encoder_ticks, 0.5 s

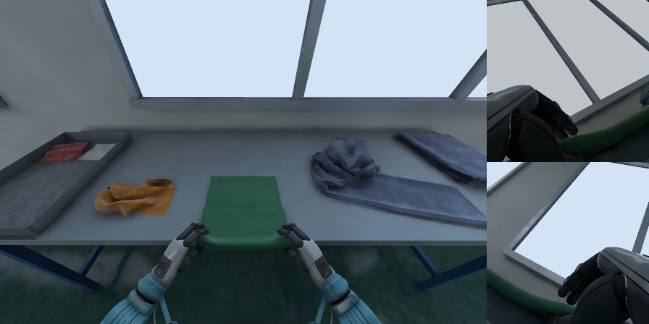R joints -20 22 -15 122 -17 14 35, 402 -117 25, 71 50 -49, 48 15 86, 26, tips 16 26 125, 21 67 126, 4 67 125. L joints -19 26 -17 122 2 13 19, 402 117 26, 71 -50 -49, -48 16 -86, 27, tips 15 -25 124, 21 -67 126, 4 -68 125. Torso joints 237. Base. Head 0 40. Camera 183 0 500, 77 0 -64, 0 -100 0
1818,2303,1882,3432,1856,2205,2451,26,16,26,125,21,67,126,4,67,125,1832,2348,1850,3435,2066,2193,2260,27,15,-25,124,21,-67,126,4,-68,125,237,0,0,2048,2048,2503

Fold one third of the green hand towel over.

1811,2299,1886,3418,1856,2224,2446,4,15,38,125,21,55,126,4,57,125,1826,2349,1851,3420,2065,2213,2259,6,15,-35,125,21,-55,126,4,-57,125,237,0,0,2048,2048,2503
